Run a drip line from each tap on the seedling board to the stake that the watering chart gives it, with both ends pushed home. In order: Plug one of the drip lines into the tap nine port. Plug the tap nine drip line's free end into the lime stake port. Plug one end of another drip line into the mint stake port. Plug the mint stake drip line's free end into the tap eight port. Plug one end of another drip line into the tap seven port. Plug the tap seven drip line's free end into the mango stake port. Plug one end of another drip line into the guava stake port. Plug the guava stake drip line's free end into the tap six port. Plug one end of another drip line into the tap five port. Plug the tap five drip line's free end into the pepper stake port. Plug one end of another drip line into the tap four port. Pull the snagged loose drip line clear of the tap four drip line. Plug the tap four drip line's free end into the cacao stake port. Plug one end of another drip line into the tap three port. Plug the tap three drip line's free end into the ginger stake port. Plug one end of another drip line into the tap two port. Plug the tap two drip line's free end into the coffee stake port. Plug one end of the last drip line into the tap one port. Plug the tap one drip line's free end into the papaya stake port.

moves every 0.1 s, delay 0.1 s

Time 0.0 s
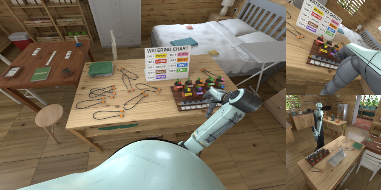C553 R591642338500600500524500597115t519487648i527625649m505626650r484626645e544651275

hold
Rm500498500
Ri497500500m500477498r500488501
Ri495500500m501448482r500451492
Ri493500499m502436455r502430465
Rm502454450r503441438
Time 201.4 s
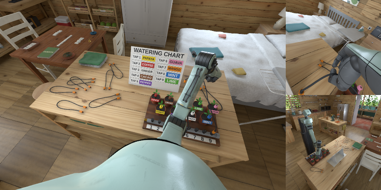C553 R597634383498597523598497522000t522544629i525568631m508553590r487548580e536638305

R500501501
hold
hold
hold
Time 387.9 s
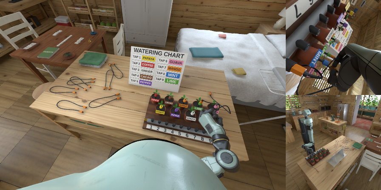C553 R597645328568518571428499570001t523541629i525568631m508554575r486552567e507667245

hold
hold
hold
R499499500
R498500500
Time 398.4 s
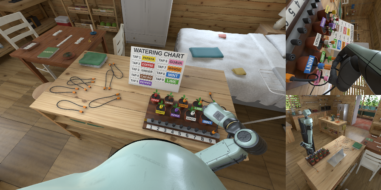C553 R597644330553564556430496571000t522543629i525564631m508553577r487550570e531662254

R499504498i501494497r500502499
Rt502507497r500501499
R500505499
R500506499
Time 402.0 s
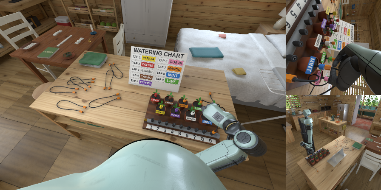C553 R596644329554564556430497571000t522542629i525569631m508553589r487548580e530662254

Ri500495500
Rt500504499i500498499r500500499
Rt501508497i501497497m500500497r500500497
Rt501510496i501494496m500500496r500500496
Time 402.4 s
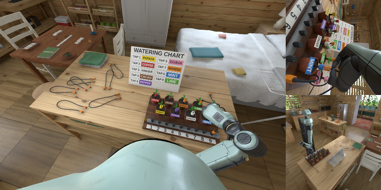C553 R595643328554564556430497571000t522540629i525564631m508553589r487548580e530662254

Rt501508497r500500496
Rm500500496r500500496
Rm500500496r500500497
Rm500500496r500501497
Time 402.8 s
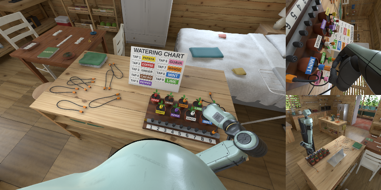C553 R595643328554564556430497571000t522544629i525564631m508553585r487548575e530662254

Rm500500496r500501497
hold
Rm500500497r500501497
Rm500500497
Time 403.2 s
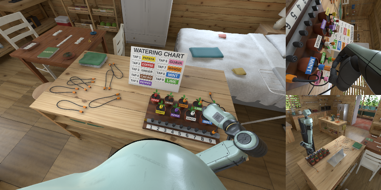C553 R595643328554564556430497571000t522544629i525564631m508553580r487549571e530662254

hold
Rm500501498r500501498
R500501500
R500502500
R500503500
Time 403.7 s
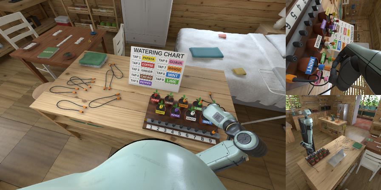C553 R596643328554564556430497571000t522544629i525564631m508554576r487551567e530662254

R500504500
R501505500
hold
R501506501
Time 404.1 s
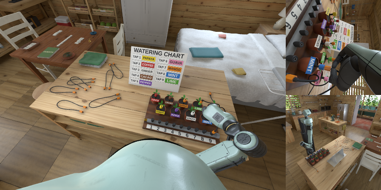C553 R596644328554563556430497571000t521544628i525564631m508554576r487551567e530662254

R501507501
hold
R501506500
R501507500
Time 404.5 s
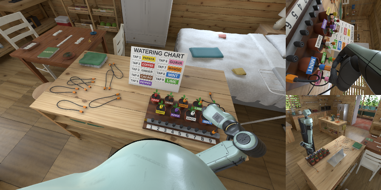C553 R596644328554563556430497571000t521544628i525565631m508554576r487551567e529663254

R501508500
R501509500
R501510501
R501511501
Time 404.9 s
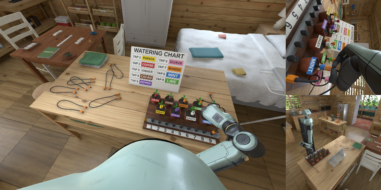C553 R596644328554563556430497571000t521544628i525565630m508554576r487551567e529663254

hold
R502512502
hold
R501501501500500500500
hold
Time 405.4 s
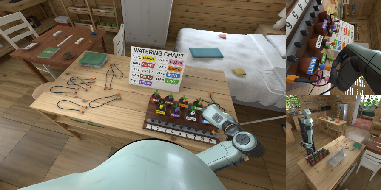C553 R596644328554563556430497571000t521544628i525565630m508554576r487551567e529663254

hold
hold
hold
hold
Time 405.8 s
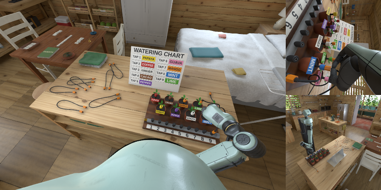C553 R596644328554563556430497571000t521544628i525565630m508554576r487551567e529663253

Rt501506497i501495497r500501500
R501501501t500502499i500498499
Rt500499500i500501500r500499500
R501500501r500499500
Rt500498500
R500499500i500502500
R499498499t500497500i499503500
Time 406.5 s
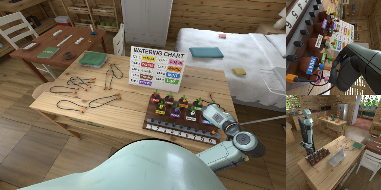C553 R596644328554563556430497571000t521543628i525566630m508554576r487551567e529663253

R497498498t500494500i499508500m500499503r500499503
R495498497t501491500i499511500m500498508r500499506
R493498495t501490501i499512500m500498509r500499506
R492498493t501493500i499508500m500499508r500499507
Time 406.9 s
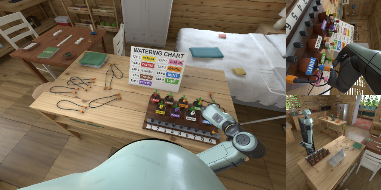C553 R594643327554563556430497571007t521537628i524573630m508553579r487550570e528663253

R490498492t500497500m499500506r500499506
R488498492r500499505
R487497491t500501500m500501502
R488497492
